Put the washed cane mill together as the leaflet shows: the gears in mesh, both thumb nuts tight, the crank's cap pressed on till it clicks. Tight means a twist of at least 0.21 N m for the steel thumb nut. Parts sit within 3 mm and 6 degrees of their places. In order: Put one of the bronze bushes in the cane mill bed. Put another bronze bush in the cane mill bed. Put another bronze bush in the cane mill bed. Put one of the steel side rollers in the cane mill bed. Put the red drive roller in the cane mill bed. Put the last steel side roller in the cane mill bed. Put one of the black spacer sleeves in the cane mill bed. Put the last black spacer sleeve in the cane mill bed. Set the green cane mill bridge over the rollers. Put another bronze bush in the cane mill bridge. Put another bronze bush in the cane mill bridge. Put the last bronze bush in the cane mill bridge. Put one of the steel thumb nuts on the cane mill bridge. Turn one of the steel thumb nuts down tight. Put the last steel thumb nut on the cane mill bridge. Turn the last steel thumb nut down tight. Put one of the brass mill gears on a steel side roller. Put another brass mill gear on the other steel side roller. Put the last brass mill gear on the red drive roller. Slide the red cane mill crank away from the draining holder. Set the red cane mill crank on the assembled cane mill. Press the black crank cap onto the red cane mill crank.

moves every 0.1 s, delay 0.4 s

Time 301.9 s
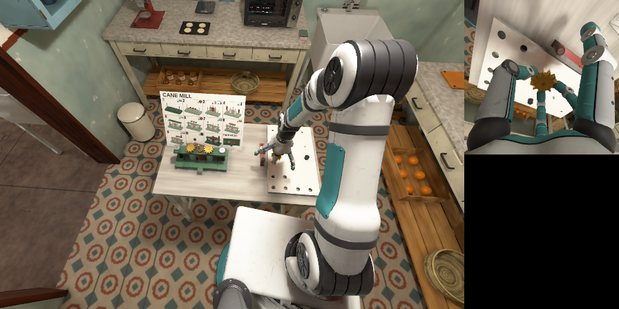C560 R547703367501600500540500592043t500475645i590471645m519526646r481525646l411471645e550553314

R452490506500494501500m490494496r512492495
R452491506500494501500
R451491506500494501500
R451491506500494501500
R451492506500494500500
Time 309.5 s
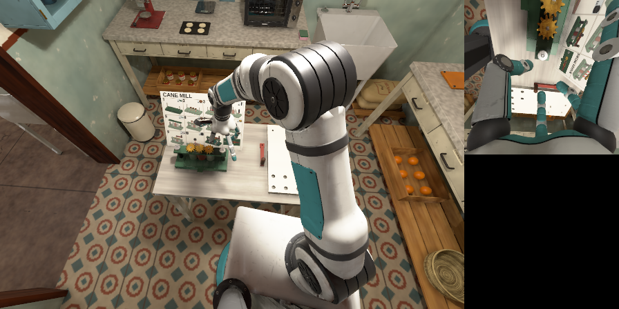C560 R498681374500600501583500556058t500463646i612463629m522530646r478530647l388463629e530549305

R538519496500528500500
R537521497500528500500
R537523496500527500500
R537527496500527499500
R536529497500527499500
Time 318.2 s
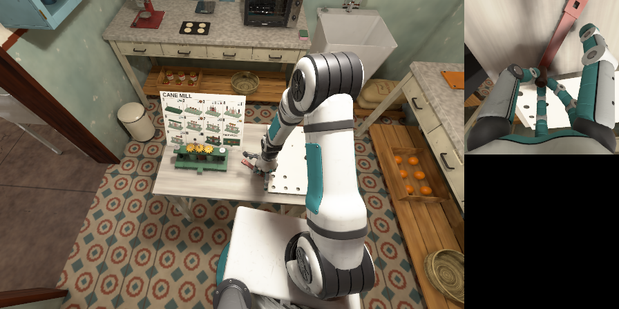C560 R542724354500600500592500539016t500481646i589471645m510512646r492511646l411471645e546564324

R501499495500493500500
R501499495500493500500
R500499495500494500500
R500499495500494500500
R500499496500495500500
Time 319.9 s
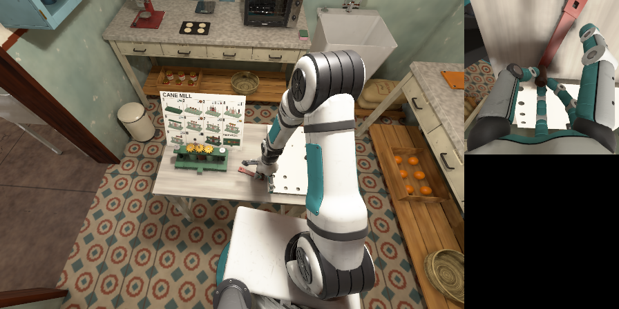C560 R541724350500600500581500559019t500480647i589471645m510513647r491513647l411471645e545563323

R501492499t500490500i515495491m507510500r492511500l484495491
R500486499t500489500i515495490m507511500r492511500l485495490
R498478500500503500500t500489500i511496491m507511500r493511500l488496491
R494474501500508500500t500489501i508497493m507510501r493510501l492497493
R488479504500515500500t500492500m506508500r495508500
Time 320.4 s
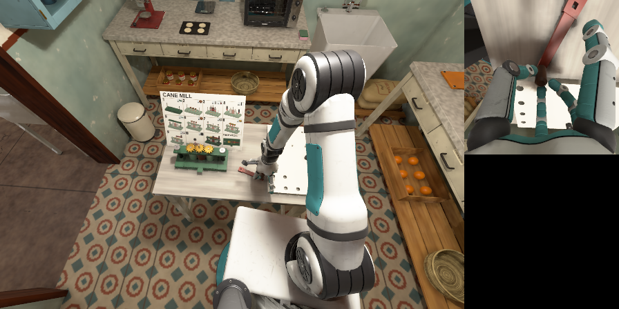C560 R541722350500600500581500559036t500472646i599468640m515519646r485520646l400468640e545562322

R483488507500521500500t500496500i504499497m504505500
R480496509500524500500m502503500r498503500l499500499
R480502509500526501500
R479506508500526501500
R479509508500526500500l498499498
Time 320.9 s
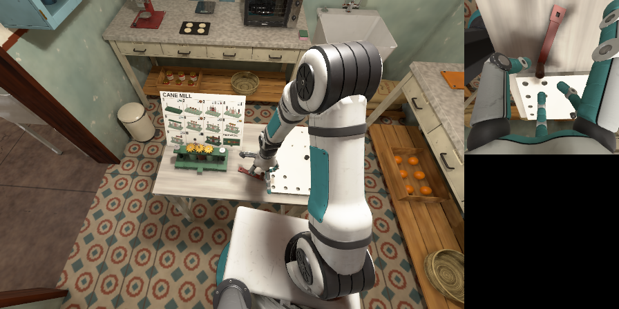C560 R536712353500600500592500540066t500458647i612463630m524533646r476533646l388463630e543555316

R479512508501526500500
R480515508501525500500
R482517507500523500500l499500499
R484519506500520501500
R489517504501513501500
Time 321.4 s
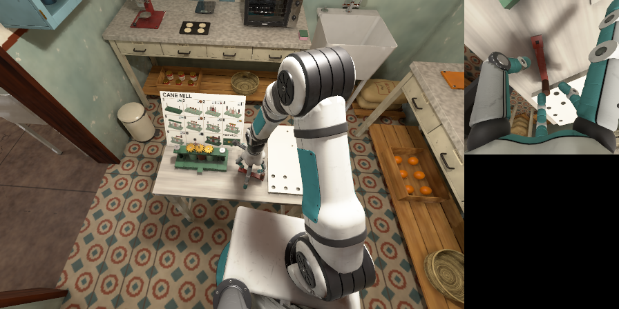C560 R524716358500600500600500491069t500457647i613463629m524534646r475534647l388463630e535560319

R495513501501507500500
R499507500
hold
hold
hold
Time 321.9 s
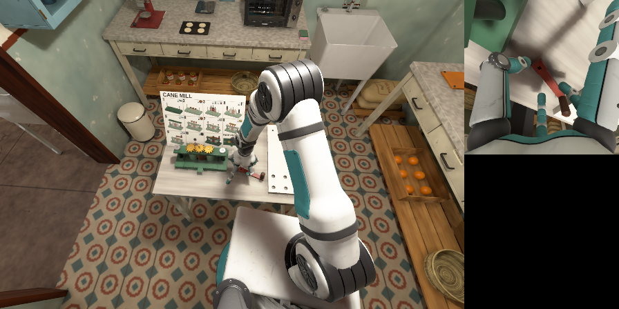C560 R516726361500600500592500461069t500457647i613463629m524534646r475534647l389464631e530569324

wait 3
R500505499500502500500t500504500m499498500r502497500
R499511499t500505500m498497500r503496500
R499513499t500505500m498497500r503496500
R500513499t500505500m498497500r503496500
R501510499t500505500m498497500r503496500
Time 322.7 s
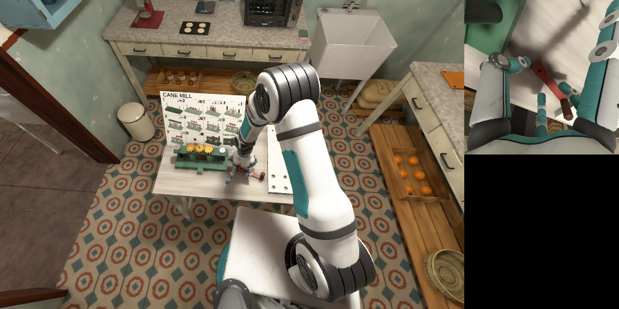C560 R516729361500600500591500459066t500459647i613463629m524533646r476533647l389464631e529571325

R501506499t500505500m498497500r503496500
Rt500505500m498497500r503496500
Rt500505500m498497500r503496500
Rt500505500m498497500r503496500
Rt500505500m498497500r503496500
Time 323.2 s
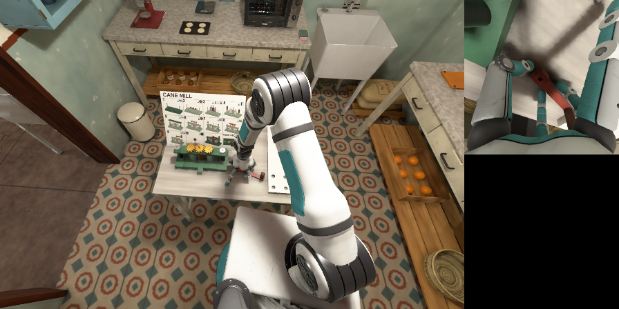C560 R516734362500600500591500459052t500467647i613463629m521529646r480527647l389464631e528576327

Rt500505500m498497500r503496500
Rt500505500m498497500r503496500
Rt500505500m497497500r500499500
Rt500504498m498498499r503497498
Rt500512493i497501502m493492495r508490494l501500501
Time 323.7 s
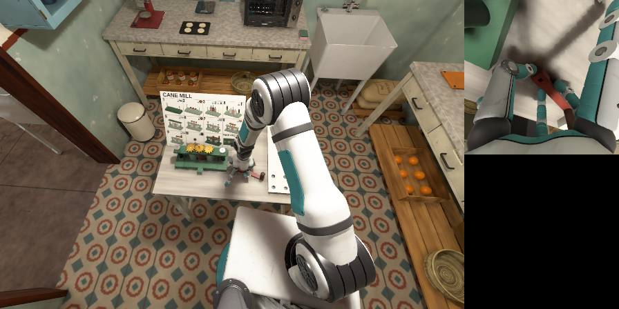C560 R516734362500600500591500459040t500475647i613463629m519525646r484522647l389464631e528576327

Rt500515491i494502505m491489493r511487492l505501504
Rt500512493i494502505r510489493l507502506
Rt500509496i494502505m490492496r510492495l507502506
Rt500508496i494502505m490494496r511492494l506502505
Ri494502505l505502504
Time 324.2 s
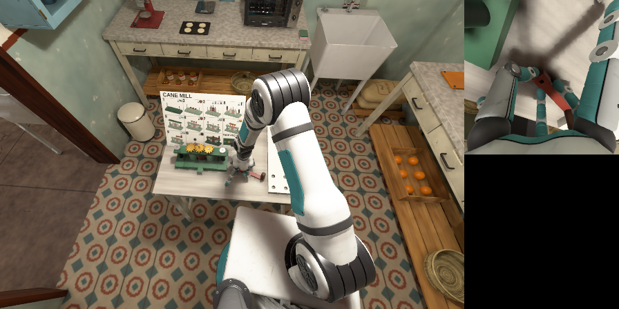C560 R516734362500600500591500459028t500483643i609465633m517520644r486517645l392465633e528576327

Ri494502504
Ri494502504m489495496
Ri495502503r512493494l501501501
Ri494502503m488495495
hold
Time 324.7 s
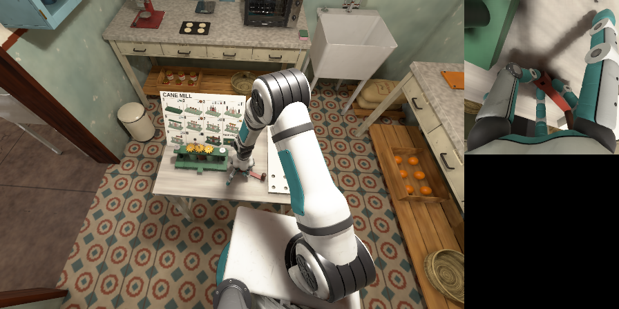C560 R516734362500600500591500459027t500483644i601467639m517519645r486517645l399467639e528576327

Ri495501503r513493494
Ri495501502m487496495
Rt500507496
Rr514493493
Rm487496495
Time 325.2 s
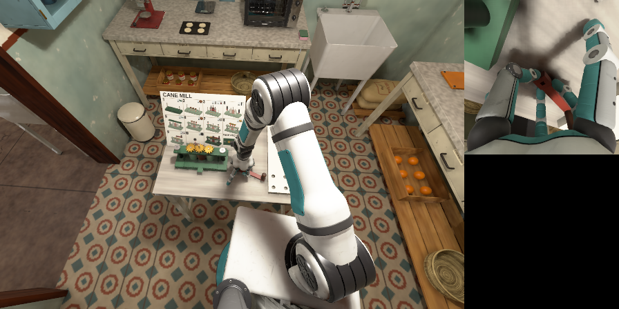C560 R516734362500600500591500459027t500483644i593470644m517519645r486517645l400468640e528576327

R501499499500501501500m486496494r514494493
Rr515494493
hold
Rt500507497m485496495
R500495499t500506497
R500490499m485496494r516494492
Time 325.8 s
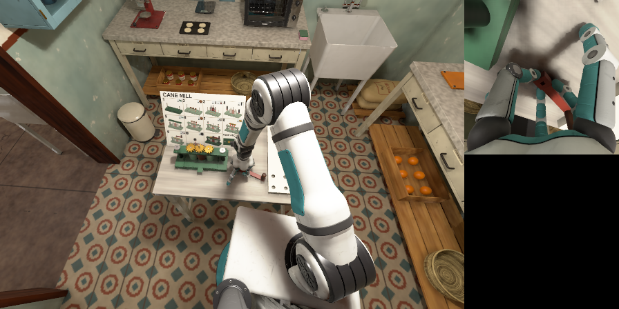C560 R516734362500600500591500458027t500483644i589471645m516520645r486517645l400468640e528576327

R501484499m484496493
R501478499m484495493r517493492
R499469499t500506497r518492491
R495461500500499499500t500508496m482492491r519491489
R490458501500497499500t500510495m481491490r521489488
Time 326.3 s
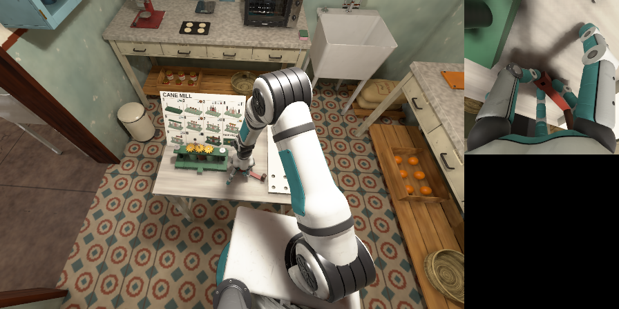C560 R516732362500600500591500458028t500484643i589471645m516521645r486518646l400468640e529573326

R484458503500496500500t500510494m480490489r522488487
R477460505499495500500
R472464507499495500500t500509495
R468468509500494500500r523488486
R465472509500492500500m479489488
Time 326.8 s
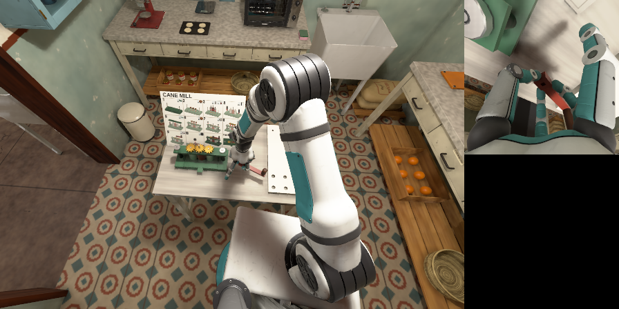C560 R512713362500600501592500461027t500485643i589471645m516521645r486518646l400468640e530559316

R462477509500492500500t500508495
R460481509500492500500
R459485510500491500500
R458489511500491500500t500508496r524488485
R460495510500492500500m478490488
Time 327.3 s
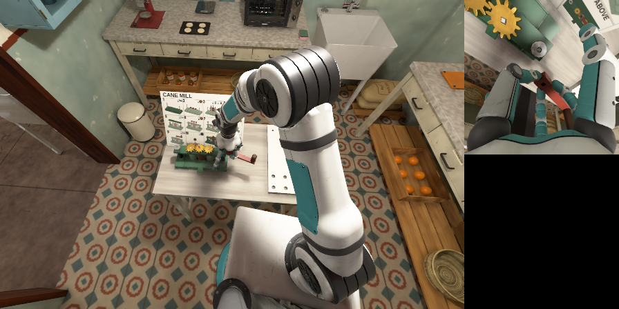C560 R492694368500600500597500474027t500485643i589471645m516521645r486518646l400468640e525554309

R465500508500493500500t500507496r525488484
R476505505500495500500m478489487
R487508502500497501500
R496505500t500507496m477489487
R500500499m477490487r525489485
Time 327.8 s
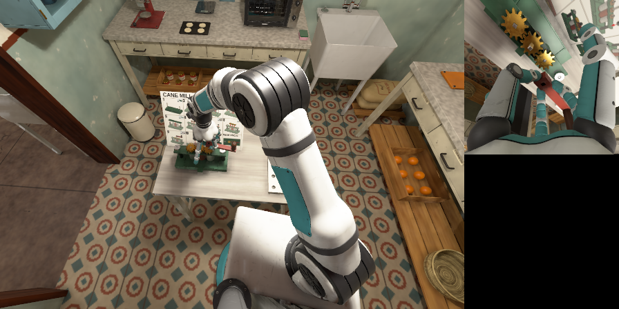C560 R472690373501600500599499488027t500484643i589471645m515521645r486518645l400468640e515561310

Rt500507497
hold
Rr526490485
Rm476490487
hold
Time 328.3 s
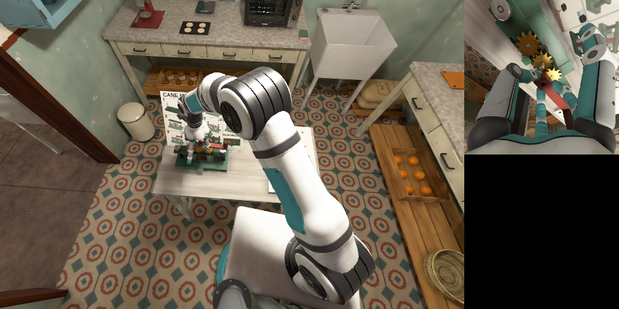C560 R466693375500600500600500492027t500484643i589471645m515520645r486517645l400468640e513564311

Rt500506496m476490486
Rr526491485
Rt499506497
hold
R500499499500499499500
R498500500499498498500
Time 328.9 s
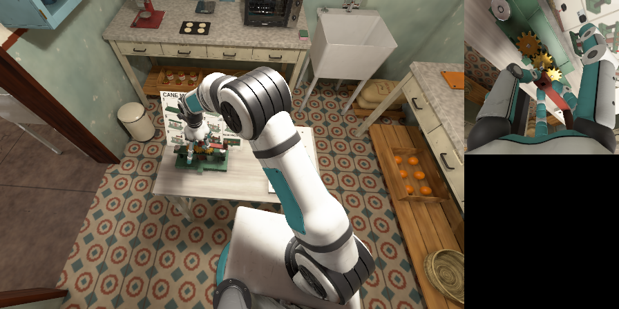C560 R466693375500600500600500492027t500484643i589471645m515520644r486517645l400468640e513564311

R496501501499497497500
R495501502499496497500
R495501502499496497500
R497501502499497497500t499506497
R498501501499498498500t499506497
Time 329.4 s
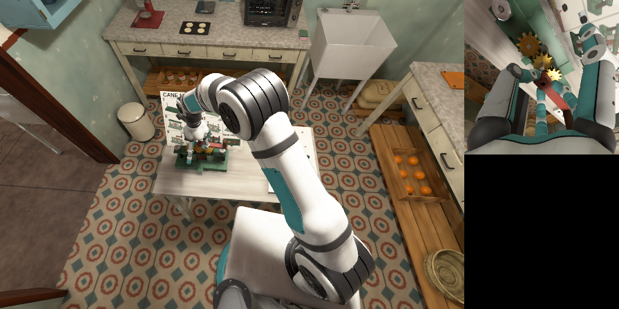C560 R465693375502600499600498495027t500484644i589471645m515520644r486517645l400468640e512567312

R499502500t499506497
R501502499t499506497
R501501499t499506497
R501502499t499506497
R501503499t499505497
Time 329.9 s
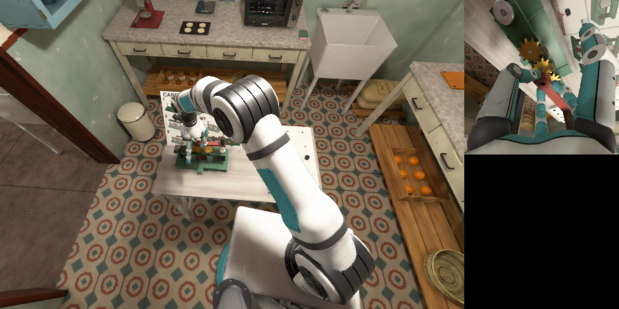C560 R463695377506600497600494500027t500484644i589471645m515520644r486517645l400468640e509571313

R501503498t499505497
R501502498t499505497
Rt499505498
Rt499505498
R501498499t499505498
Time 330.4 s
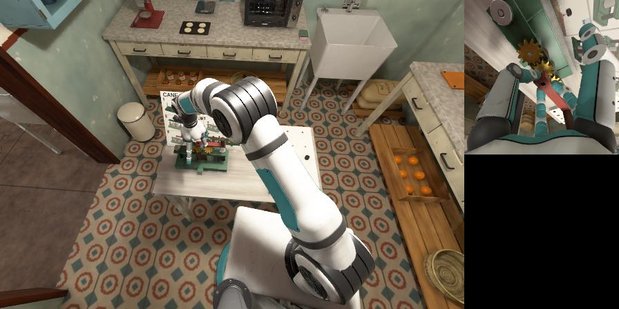C560 R463697377506600497600494500027t500484643i589471645m515520644r486517645l400468640e509572314

R501499499t499506497
R501504499t499506497
R501508499500501499500t499505497
R501507499500502500500t499505497
R501504498501501502500t499505498
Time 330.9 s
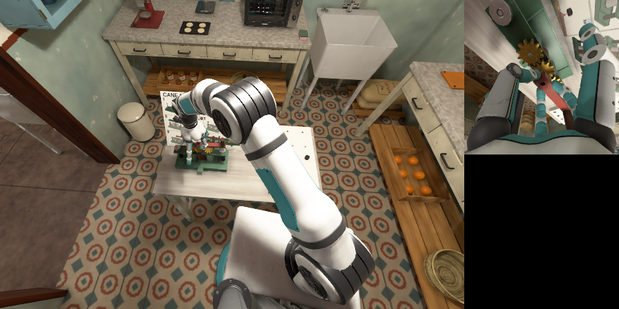C560 R463697377506600497600494500027t500484644i589471645m515520644r486517645l400468640e509572314

R501502498t499505498
R501500498501500502500t499505498
R501501499501500502500t499505498
R502501499501500502500t499505498
R502501498502500502500t499505497
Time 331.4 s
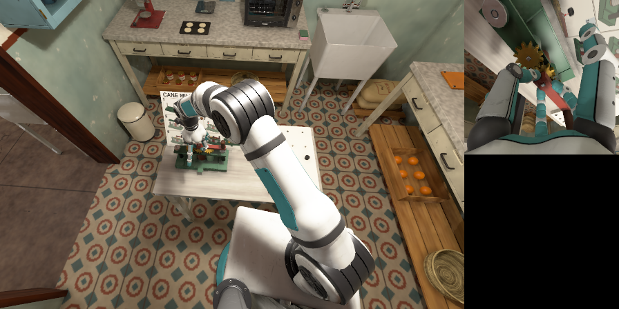C560 R463701377504600498600496498027t500484644i589471645m515520644r486517645l400468640e508574315

R501500498502500502500t499505497
Rt499505497
Rt499505498m476490487
Rt499505498
Rt499505498
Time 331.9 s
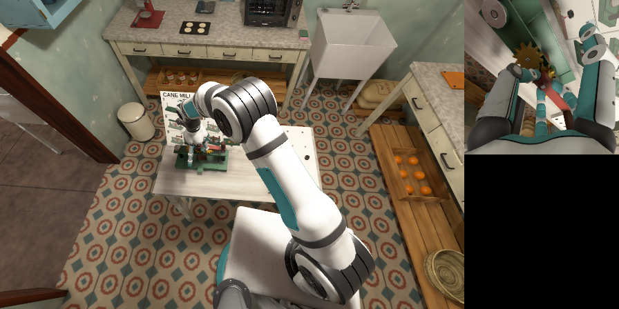C560 R463702377501600500600499498027t500484644i589471645m515520644r486517645l400468640e509572315

Rt499504498m484489490r519490489
Rt500501499m494497497r506497497
R501498499t500499500m500501500r500501500
Rr500501500
R501498499500500501500t500499500r500501500
Rt500499500m499501500r501501500
R501498498500500500500t500496500i502500499m501503500r499503500l499500499
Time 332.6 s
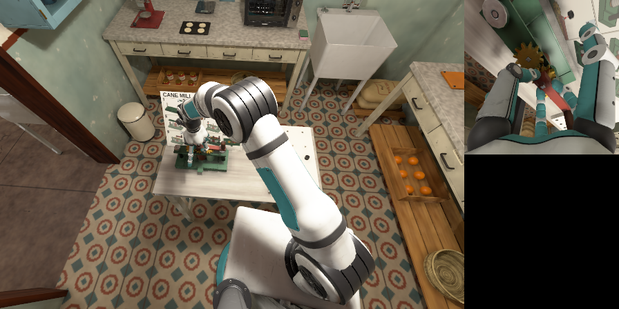C560 R463702377500600500600500498029t500482644i589471645m517520644r485517645l400468640e509572315

Rt500490501i509497495m504508501r497508500l495498496
R501497499t500487502i513496493m506512501r495511500l492497493
R501492499t500489502i517494489m505510501r496508501l492497494
R501484499t500493501i514496490m502504501r498503501
R502473499i510497493m500499501l490497491
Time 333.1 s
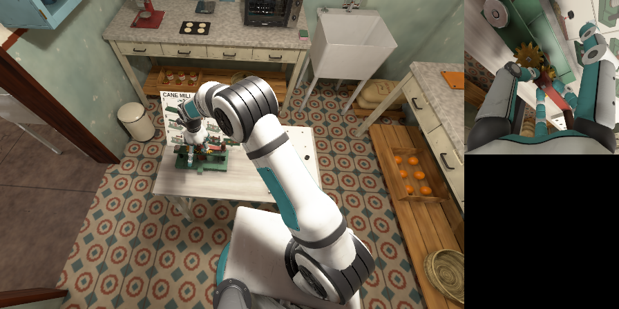C560 R463702376500600500600500498037t500478644i591470644m519524645r483521646l401468640e510572315

R504464499i506498495m499497500l493498494
R512457498i504499497m498497500l494498494
R520455499l496498496
R530461499m498498500
R539469499l496499496
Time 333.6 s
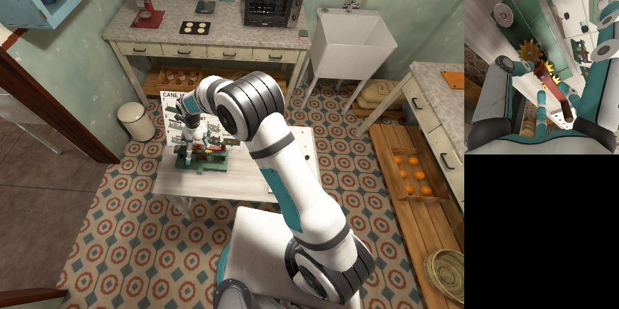C560 R464691377500600500600500498055t500466646i611464631m523531647r479528647l391465633e512565311

R546479500l497499497
R549487500
R551495499
R551501499500499499500
R551505499
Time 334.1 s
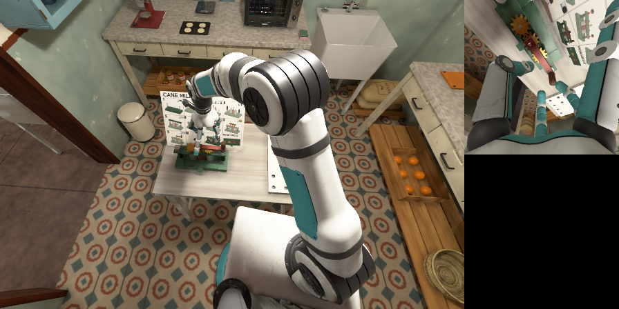C560 R485672377499600500600501498053t500466646i613464629m520528646r479528647l389464631e525551305

R551508499
R550510499500500500500
R550512499
R549514500
R548516500
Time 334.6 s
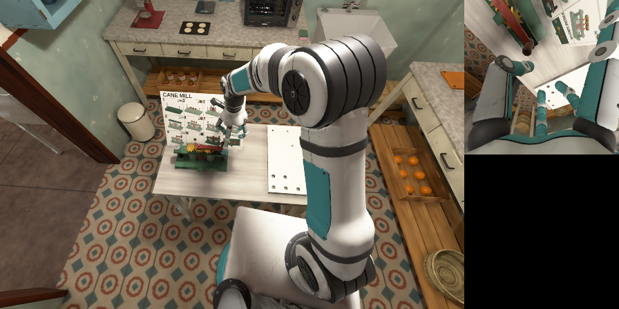C560 R510674377500600500600500499053t500466646i613464629m520528646r479528647l389464630e537546303

R548517499
R548518499
R548519498
R547520499500499499500
R546520500
